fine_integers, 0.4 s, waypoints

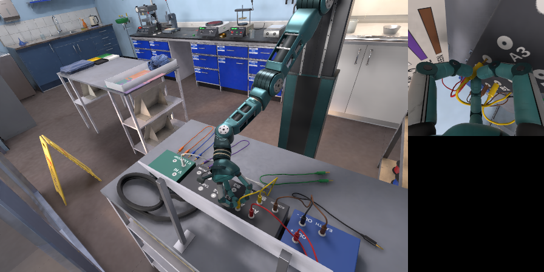R 698 17 904, 31 61 -73, -95 12 -30, 10, tips 0 -15 137, 9 5 134, -12 7 137. Base. Camera 1043 224 1503, -59 -54 -60, -59 79 -12
69778,1695,90441,-16903,17254,3043,973,0,-1484,13662,923,533,13437,-1213,700,13654,0,0,0

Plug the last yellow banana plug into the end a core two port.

69392,905,90179,-17723,18335,2605,0,0,-1209,13487,1022,532,13437,-846,519,13411,-6,0,1
